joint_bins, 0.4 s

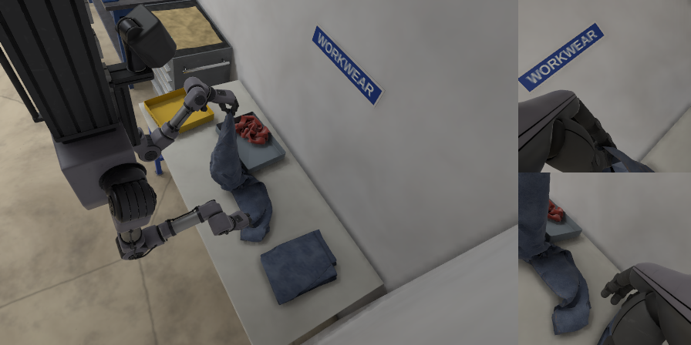R joints -13 -6 115 6 -64 -19, 410 -215 1107, 5 1 -100, 97 25 5, 83, tips 15 -2 124, 25 96 126, 5 96 125, -15 95 122, -38 95 107. L joints 19 -6 119 8 -80 -14, 579 199 1353, 36 -10 -93, -89 25 -38, 0, tips 12 -41 124, 21 -49 125, 5 -51 126, -11 -47 122, -28 -48 109. Torso joints 793. Base. Camera 19 -705 2415, 39 43 -81, 86 -49 16

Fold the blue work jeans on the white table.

128 128 128 128 128 128 221 128 128 128 128 128 128 128 128 128 128 128 128 128 128 128 105 139 123 137 148 127 0 128 128 128 128 128 128 128 128 128 128 128 128 128 128 128 128 128 128 128
